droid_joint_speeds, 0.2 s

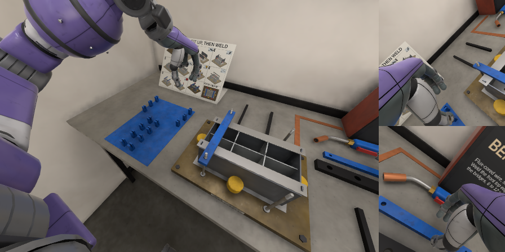R joints 95 51 -56 66 64 -59 11, 669 -391 57, 0 0 -100, 100 -1 0, 34, tips 15 22 124, 23 71 125, 6 72 125, -10 40 66. L joints 121 70 -65 118 84 -81 31, 492 249 251, 0 0 -100, -96 30 0, 43, tips 15 -17 124, 23 -76 125, 7 -76 125, -10 -40 66. Torso joints 376. Base. Camera 173 43 435, 60 36 -71, 52 -85 0

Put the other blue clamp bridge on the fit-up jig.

[0.00, -0.01, 0.00, -0.01, 0.00, 0.00, 0.00, 0.65, 0.000, 0.000, 0.000, 0.000, 0.000, 0.000, 0.000, 0.000, 0.000, 0.000, 0.000, 0.000, 0.00, 0.00, 0.00, -0.01, 0.00, 0.00, -0.01, 0.55, 0.000, 0.000, 0.000, 0.000, 0.000, 0.000, 0.000, 0.000, 0.000, 0.000, 0.000, 0.000, 0.000, 0.005, 0.004, 0.05]
